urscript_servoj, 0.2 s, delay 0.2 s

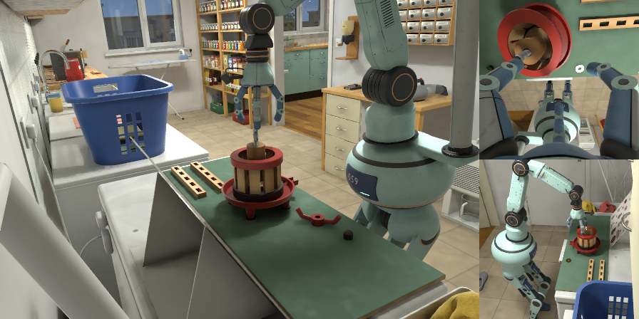R joints 1 5 110 2 56 116, 410 -4 231, 3 2 -100, -47 -88 -3, 104, tips 0 -68 146, 49 28 147, -48 28 147. Torso joints 280. Base. Camera 809 881 473, -33 -88 -34, -93 37 -6
servoj([0.0230, 0.0797, 1.9196, 0.0324, 0.9844, 2.0201])
rq_move(69)
set_thumb([0.000, -0.068, 0.146])
set_index([0.049, 0.028, 0.147])
set_middle([-0.048, 0.028, 0.147])
set_torso([0.280])
set_base([0.000, 0.000, 0.0000])

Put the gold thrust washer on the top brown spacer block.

servoj([0.1773, 0.0961, 2.1086, 0.1235, 0.7650, 1.7991])
rq_move(125)
set_thumb([0.000, -0.056, 0.147])
set_index([0.036, 0.020, 0.147])
set_middle([-0.034, 0.020, 0.147])
set_torso([0.279])
set_base([0.000, 0.000, -0.0003])
